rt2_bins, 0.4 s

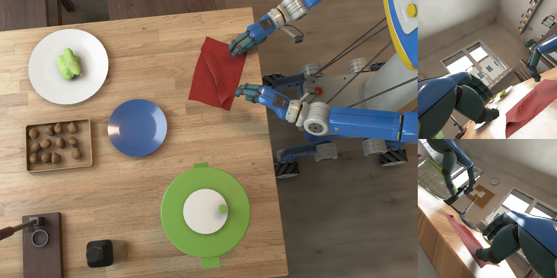R 467 -89 781, 69 32 -65, 58 28 76, 31, tips 15 23 124, 21 69 125, 4 70 125. L 470 71 841, 69 -33 -64, -58 28 -76, 30, tips 15 -24 125, 21 -70 125, 4 -69 125. Base. Camera 620 470 2160, -2 -21 -98, -99 11 0

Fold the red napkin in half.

0 128 128 128 128 128 128 157 128 128 128 128 128 128 128 128 128 156 124 104 128 128 103 172 128 128 128 128 128 128 128 127 128 128 128 128
